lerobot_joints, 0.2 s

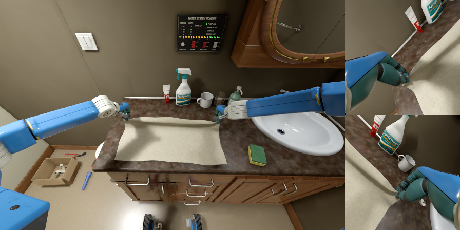R joints 88 65 -116 102 -143 35 -87, 623 -253 903, 4 0 -100, 100 1 4, 0, tips 17 37 124, 22 53 126, 4 48 126. L joints 49 63 -62 95 45 -48 50, 646 259 901, 5 0 -100, -99 10 -5, 0, tips 15 -39 125, 22 -52 126, 7 -52 127. Torso joints 660. Base. Head 0 46. Camera 135 0 1452, 70 0 -72, 0 -100 0
{"right_j1.pos": 87.6, "right_j2.pos": 65.0, "right_j3.pos": -116.1, "right_j4.pos": 102.0, "right_j5.pos": -142.8, "right_j6.pos": 35.2, "right_j7.pos": -86.6, "right_grip.pos": 0, "right_thumb_x.pos": 17.0, "right_thumb_y.pos": 37.2, "right_thumb_z.pos": 124.3, "right_index_x.pos": 22.4, "right_index_y.pos": 52.6, "right_index_z.pos": 126.0, "right_middle_x.pos": 4.3, "right_middle_y.pos": 48.4, "right_middle_z.pos": 126.5, "left_j1.pos": 49.1, "left_j2.pos": 63.1, "left_j3.pos": -61.8, "left_j4.pos": 95.4, "left_j5.pos": 44.9, "left_j6.pos": -47.8, "left_j7.pos": 50.5, "left_grip.pos": 0, "left_thumb_x.pos": 15.3, "left_thumb_y.pos": -38.6, "left_thumb_z.pos": 125.3, "left_index_x.pos": 22.5, "left_index_y.pos": -52.5, "left_index_z.pos": 126.3, "left_middle_x.pos": 7.2, "left_middle_y.pos": -51.6, "left_middle_z.pos": 126.6, "t1.pos": 660.3, "forward.pos": 0.0, "left.pos": 0.0, "turn_left.pos": 0.0, "pan.pos": 0.0, "tilt.pos": 45.7}

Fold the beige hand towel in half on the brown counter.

{"right_j1.pos": 87.2, "right_j2.pos": 72.6, "right_j3.pos": -114.5, "right_j4.pos": 113.2, "right_j5.pos": -151.4, "right_j6.pos": 38.1, "right_j7.pos": -84.1, "right_grip.pos": 0, "right_thumb_x.pos": 19.1, "right_thumb_y.pos": 69.3, "right_thumb_z.pos": 108.8, "right_index_x.pos": 18.3, "right_index_y.pos": 29.2, "right_index_z.pos": 114.2, "right_middle_x.pos": 5.5, "right_middle_y.pos": 35.1, "right_middle_z.pos": 118.9, "left_j1.pos": 45.7, "left_j2.pos": 70.6, "left_j3.pos": -60.0, "left_j4.pos": 106.3, "left_j5.pos": 42.8, "left_j6.pos": -45.7, "left_j7.pos": 52.4, "left_grip.pos": 0, "left_thumb_x.pos": 19.2, "left_thumb_y.pos": -74.7, "left_thumb_z.pos": 107.4, "left_index_x.pos": 18.3, "left_index_y.pos": -28.2, "left_index_z.pos": 114.1, "left_middle_x.pos": 4.8, "left_middle_y.pos": -37.5, "left_middle_z.pos": 118.8, "t1.pos": 659.8, "forward.pos": -0.1, "left.pos": 0.0, "turn_left.pos": 0.0, "pan.pos": 0.0, "tilt.pos": 45.7}
